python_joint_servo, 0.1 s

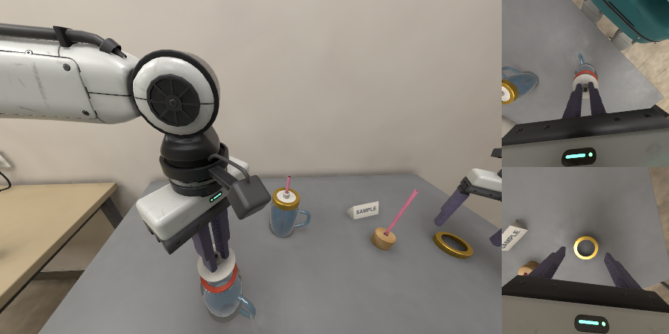R joints 130 87 -126 76 -89 95 -150, 369 -627 75, -1 0 -100, -66 -75 0, 97. L joints 123 19 -96 112 121 -84 134, 322 27 179, 0 0 -100, -70 72 0, 17. Torso joints 323. Base. Camera 158 -12 463, 83 -11 -54, -13 -99 0
right.servo_j([2.272, 1.521, -2.194, 1.334, -1.555, 1.661, -2.615])
right.gripper.move(0.097)
left.servo_j([2.148, 0.340, -1.670, 1.958, 2.109, -1.469, 2.335])
left.gripper.move(0.017)
torso.move(0.323)
base.move(0.000, 0.000, 0.000)

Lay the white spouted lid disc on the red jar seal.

right.servo_j([2.235, 1.535, -2.205, 1.343, -1.554, 1.608, -2.613])
left.servo_j([2.141, 0.343, -1.674, 1.975, 2.102, -1.453, 2.351])
left.gripper.move(0.014)
